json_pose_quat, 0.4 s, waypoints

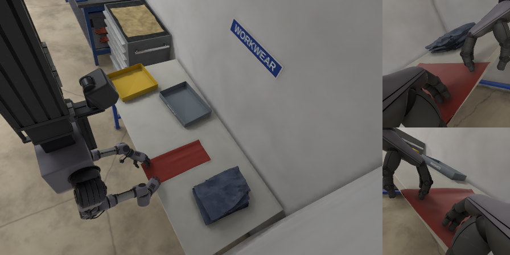R 373 -71 809, 12 31 -94, 84 48 26, 51, tips 15 14 124, 24 80 125, 5 80 125, -14 81 122, -35 81 110. L 375 72 809, 11 -30 -95, -83 49 -26, 52, tips 15 -13 124, 23 -80 125, 5 -80 125, -14 -80 122, -35 -81 110. Base. Camera 101 -626 2415, 39 43 -81, 86 -48 16
{"right": {"position": [0.373, -0.071, 0.809], "rotation": [0.023, -0.482, -0.860, -0.165], "gripper": 0.051, "thumb": [0.015, 0.014, 0.124], "index": [0.024, 0.080, 0.125], "middle": [0.005, 0.080, 0.125], "ring": [-0.014, 0.081, 0.122], "little": [-0.035, 0.081, 0.110]}, "left": {"position": [0.375, 0.072, 0.809], "rotation": [0.024, 0.479, -0.862, 0.163], "gripper": 0.052, "thumb": [0.015, -0.013, 0.124], "index": [0.023, -0.080, 0.125], "middle": [0.005, -0.080, 0.125], "ring": [-0.014, -0.080, 0.122], "little": [-0.035, -0.081, 0.110]}, "base": [0.000, 0.000, 0.000]}

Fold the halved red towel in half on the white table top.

{"right": {"position": [0.376, -0.065, 0.808], "rotation": [-0.018, -0.465, -0.850, -0.245], "index": [0.024, 0.080, 0.126], "ring": [-0.014, 0.079, 0.122]}, "left": {"position": [0.376, 0.065, 0.807], "rotation": [-0.019, 0.463, -0.852, 0.244], "little": [-0.035, -0.082, 0.110]}, "base": [0.000, 0.000, -0.001]}
